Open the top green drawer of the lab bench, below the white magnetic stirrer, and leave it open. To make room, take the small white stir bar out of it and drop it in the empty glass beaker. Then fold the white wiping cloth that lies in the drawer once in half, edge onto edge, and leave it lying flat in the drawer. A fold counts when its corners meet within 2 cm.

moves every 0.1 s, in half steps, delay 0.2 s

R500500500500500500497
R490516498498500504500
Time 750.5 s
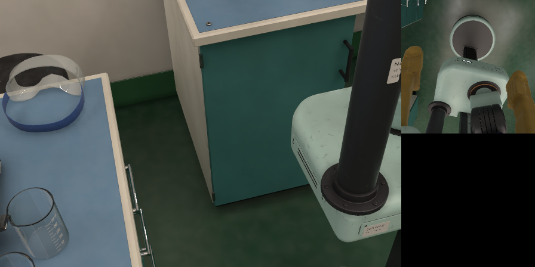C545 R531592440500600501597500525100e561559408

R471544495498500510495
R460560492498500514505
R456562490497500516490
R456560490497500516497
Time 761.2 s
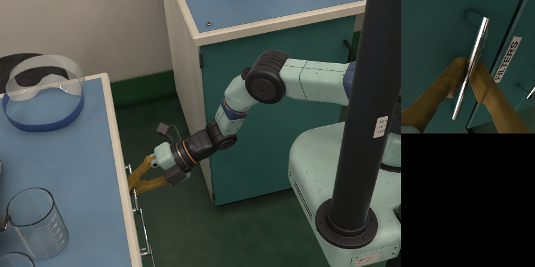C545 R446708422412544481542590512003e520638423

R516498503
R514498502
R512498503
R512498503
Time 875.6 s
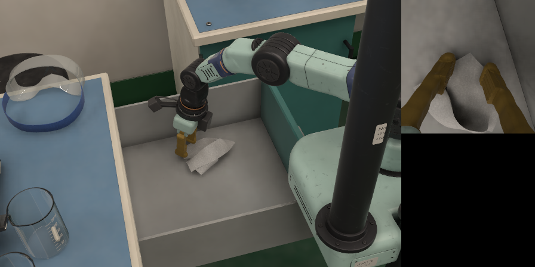C545 R476716459479597509540500592032e523633429

R500508504
R499506502
R499506502
hold
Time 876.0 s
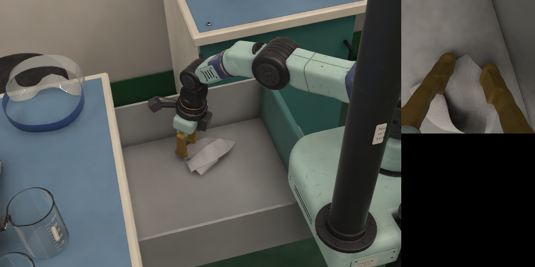C545 R476717460480598509540500592032e524636429

R500504500
R500504500
R500500500
hold
hold
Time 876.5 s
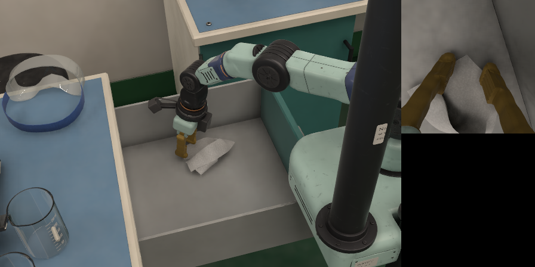C545 R476718460480598509540500592032e524637429

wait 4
R500502500
hold
R500504500
hold
hold
R500506500500500500493
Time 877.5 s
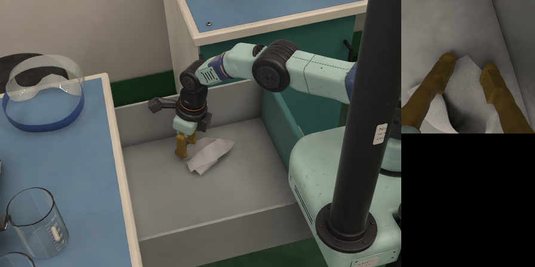C545 R475718460480598509540500592032e524637429

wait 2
R500504500498500499504
hold
R502504501
hold
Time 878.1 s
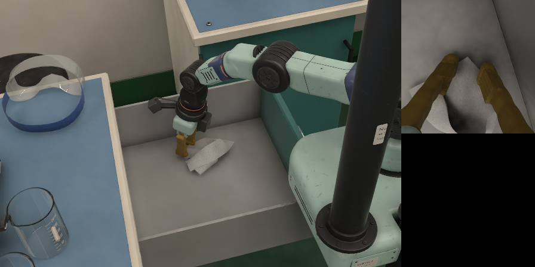C545 R475718460480598508540500592025e524638429

R500506500
hold
R500504500
hold
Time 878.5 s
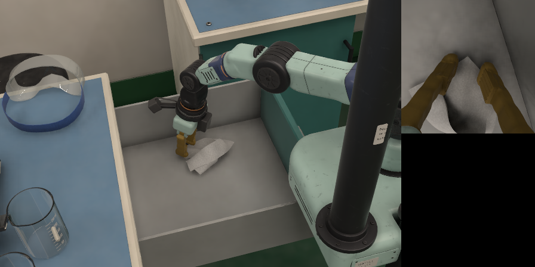C545 R475718460480598508540500592026e524638429

hold
hold
hold
R500506500
hold
hold
R500504500
hold
hold
hold
R500506500
hold
hold
R500504500
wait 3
R500506500
hold
hold
R500504500
hold
hold
R500506500
hold
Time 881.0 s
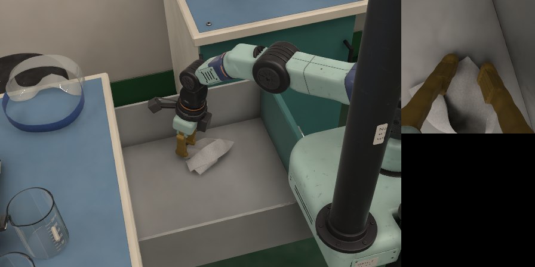C545 R475718460480598508540500592026e524638429

R502504501
hold
R500506500
hold
R500504500
hold
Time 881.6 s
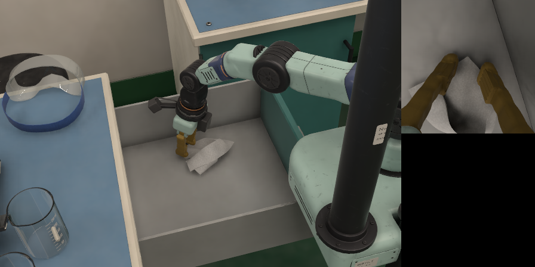C545 R475718460480598508540500592026e524638429

hold
hold
R500506500
hold
hold
R500504500
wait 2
R500506500500500500495
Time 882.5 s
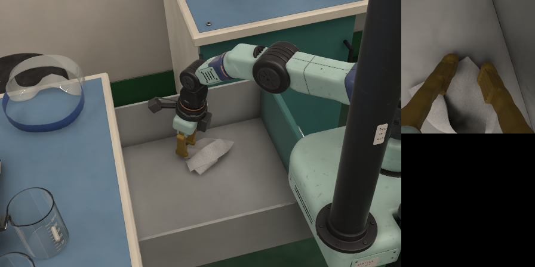C545 R475718460480598508540500592026e524638429

hold
R500504500
hold
hold
R502506501
